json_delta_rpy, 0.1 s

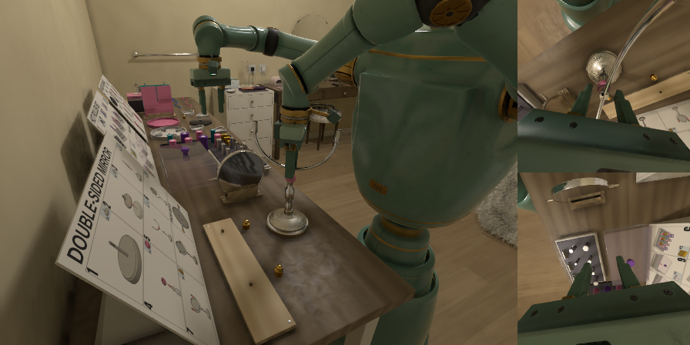R 494 -385 253, 0 0 -100, 100 5 0, 45. L 394 -68 171, 0 0 -100, 65 76 0, 40. Camera 721 429 459, -39 -80 -45, -90 43 2

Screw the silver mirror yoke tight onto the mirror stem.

{"left": {"position": {"x": -0.4, "y": 0.2, "z": 0.4}, "rotation": {"roll": 0.0, "pitch": 0.0, "yaw": -1.5}, "grip": 0.00}}
